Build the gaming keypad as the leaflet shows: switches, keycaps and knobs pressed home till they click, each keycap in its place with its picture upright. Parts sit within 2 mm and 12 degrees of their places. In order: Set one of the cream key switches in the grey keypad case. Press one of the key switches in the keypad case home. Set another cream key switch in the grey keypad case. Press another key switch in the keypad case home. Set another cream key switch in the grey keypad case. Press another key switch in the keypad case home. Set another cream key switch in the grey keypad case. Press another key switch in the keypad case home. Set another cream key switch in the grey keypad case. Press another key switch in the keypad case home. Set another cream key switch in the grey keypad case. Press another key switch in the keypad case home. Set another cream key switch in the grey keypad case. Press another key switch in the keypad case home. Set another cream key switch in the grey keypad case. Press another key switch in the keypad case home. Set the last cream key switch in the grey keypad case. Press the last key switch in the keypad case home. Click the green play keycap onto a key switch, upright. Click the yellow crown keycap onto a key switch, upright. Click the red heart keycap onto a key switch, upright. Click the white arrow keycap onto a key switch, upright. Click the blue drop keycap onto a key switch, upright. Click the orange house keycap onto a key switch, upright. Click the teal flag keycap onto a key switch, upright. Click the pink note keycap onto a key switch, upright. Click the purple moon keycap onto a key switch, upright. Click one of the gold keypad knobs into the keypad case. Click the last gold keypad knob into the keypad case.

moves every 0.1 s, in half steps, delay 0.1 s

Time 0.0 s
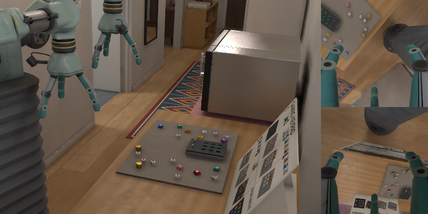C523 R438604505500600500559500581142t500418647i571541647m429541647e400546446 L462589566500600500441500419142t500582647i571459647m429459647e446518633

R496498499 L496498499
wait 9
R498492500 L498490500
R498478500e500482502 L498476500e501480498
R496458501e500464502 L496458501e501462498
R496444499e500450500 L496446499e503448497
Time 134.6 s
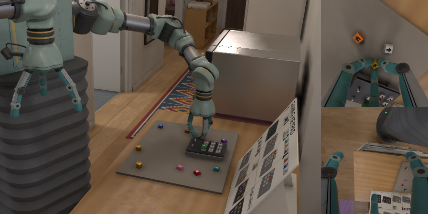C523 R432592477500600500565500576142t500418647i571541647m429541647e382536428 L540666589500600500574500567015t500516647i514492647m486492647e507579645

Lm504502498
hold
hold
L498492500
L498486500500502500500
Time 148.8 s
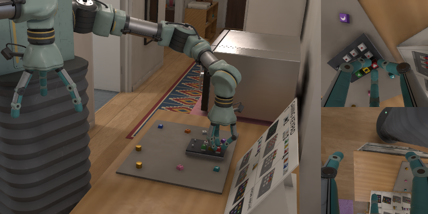C523 R432592477500600500565500576142t500418647i571541647m429541647e382536428 L553657556500600500593500463019t500516646i515491646m483491647e518580616

L492470527500518498500t500506500i504498500
L488478554500524500500i504498501
L482488578500528500500i503499500
L480496597500532500500
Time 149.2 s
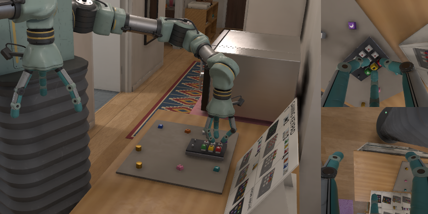C523 R432592477500600500565500576142t500418647i571541647m429541647e382536428 L551653564500600500587500451027t500522646i518489647m481489647e517576624

L478498606500532500500
L479498610500532500500
L480498607500532500500
L480506604500532500500
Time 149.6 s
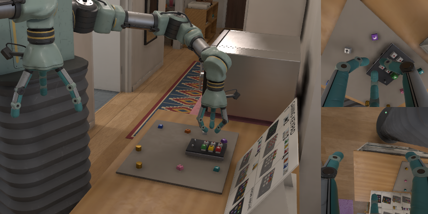C523 R432592477500600500565500576142t500418647i571541647m429541647e382536428 L548653584500600500575500434028t500522646i520489646m481489647e510572641

L482514597500530500500
L485522576500528500500
L490528552500524500500
L493526524500516500500
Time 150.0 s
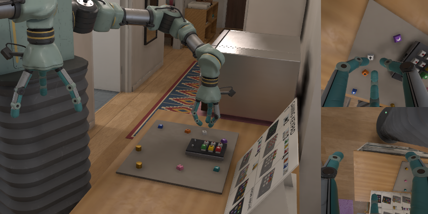C523 R432592477500600500565500576142t500418647i571541647m429541647e382536428 L545657599500600499561499421028t500522646i520489646m481489647e505570650

L496522509
L498510500502502500500
hold
hold
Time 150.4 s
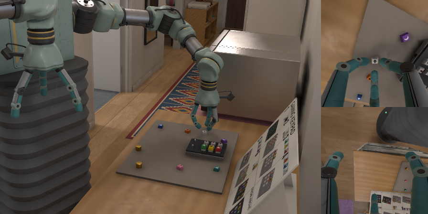C523 R432592477500600500565500576142t500418647i571541647m429541647e382536428 L545661600500600500559500419028t500522646i520489646m481489647e505571650

hold
L498506500500504500500
L500516500500506500500
L500522498500506500500
L497518497t500499500i498501500m501501500
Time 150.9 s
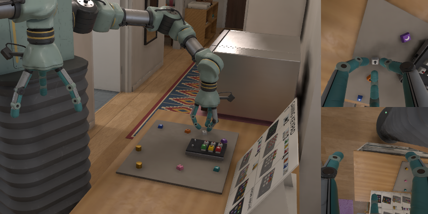C523 R432592477500600500565500576142t500418647i571541647m429541647e382536428 L546663600500600500557500418028t500522646i520489646m481489647e505572649

L496514499t500497499i496502498m504502498
L496508499t500499500i498501500m501501500
L498504500t500498500i497501499m504502499
Lt500500501i501499501m499499501
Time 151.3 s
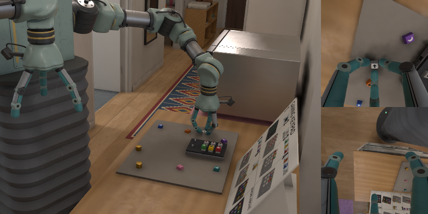C523 R432592477500600500565500576142t500418647i571541647m429541647e382536428 L546666600500600500556500417023t500520646i517490645m483490646e506573648

Lt500498499i498501499m503502499
L496496499t500497500i498501501m502501501
Lt500496501m503502501
Lt500497501i498501501m503502501
